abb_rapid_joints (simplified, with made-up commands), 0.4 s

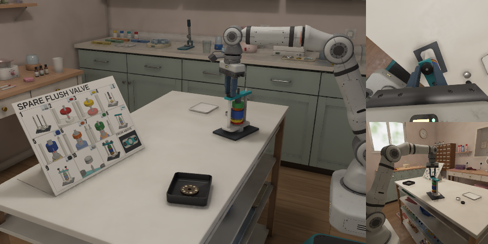R joints -4 19 72 0 88 135, 597 40 187, 1 1 -100, 75 -66 0, 30. Torso joints 245. Base. Camera 261 1426 597, 34 -87 -35, -93 -36 0
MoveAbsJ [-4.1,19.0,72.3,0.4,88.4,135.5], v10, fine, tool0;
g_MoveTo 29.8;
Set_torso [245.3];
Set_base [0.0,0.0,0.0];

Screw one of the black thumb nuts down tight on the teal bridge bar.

MoveAbsJ [-4.0,19.1,72.2,0.6,88.6,147.6], v10, fine, tool0;
g_MoveTo 22.8;
